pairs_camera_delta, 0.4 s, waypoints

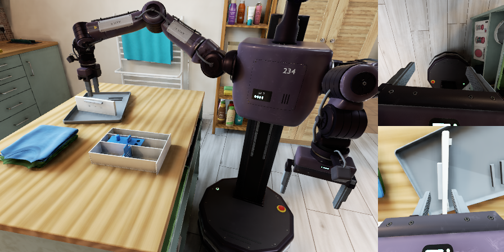R -449 -161 1014, -3 87 50, 18 -49 86, 44. L 298 171 534, -2 87 50, -93 -21 32, 110. Base. Camera 500, 3 -87 -50

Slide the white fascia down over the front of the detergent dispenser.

R: position x=-5 y=+42 z=+31 rotation rx=-0.1 ry=+3.9 rz=+1.8 | L: position x=+1 y=+0 z=+0 rotation rx=+0.0 ry=+0.0 rz=+0.1
